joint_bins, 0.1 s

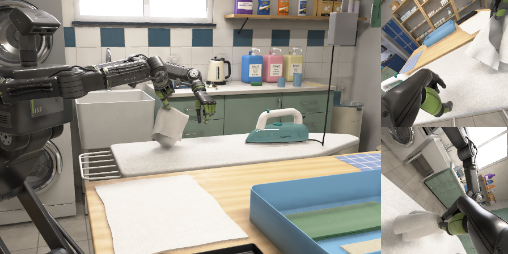R joints 97 -18 -81 36 129 -67 -85, 480 272 173, 21 36 -91, -63 76 15, 0, tips 14 38 125, 17 51 126, 6 45 63, -10 43 56, -22 42 51. L joints -62 115 46 64 149 -52 -56, 551 463 81, 6 -16 -99, -84 53 -14, 22, tips 15 -21 124, 15 -72 125, 6 -44 74, -10 -40 66, -22 -39 59. Torso joints 377. Camera 1248 -1046 462, -44 87 -24, 89 45 1

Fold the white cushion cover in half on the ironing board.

127 133 128 135 127 130 130 0 128 128 128 128 128 128 128 128 128 128 128 128 128 128 128 128 128 128 128 128 128 128 58 128 128 128 128 128 128 128 128 128 128 128 128 128 128 128 128
